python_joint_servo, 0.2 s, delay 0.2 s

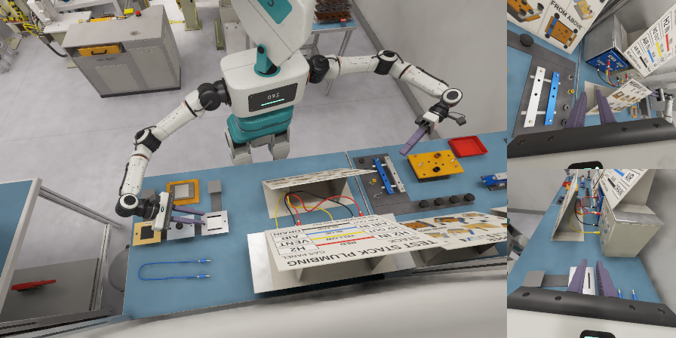R joints 24 70 -6 76 120 -92 -75, 464 -410 190, 26 76 -59, 95 -33 0, 23. L joints 76 83 -72 66 139 -84 -6, 480 476 225, 37 -70 -61, 5 -64 77, 24. Torso joints 371. Base. Camera 762 -285 1060, -44 14 -89, 32 95 -1
right.servo_j([0.416, 1.218, -0.109, 1.329, 2.095, -1.598, -1.306])
right.gripper.move(0.023)
left.servo_j([1.325, 1.457, -1.259, 1.154, 2.422, -1.458, -0.112])
left.gripper.move(0.024)
torso.move(0.371)
base.move(0.000, 0.000, 0.000)

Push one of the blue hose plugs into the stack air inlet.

right.servo_j([0.755, 1.124, -0.346, 1.243, 1.784, -1.709, -1.258])
right.gripper.move(0.028)
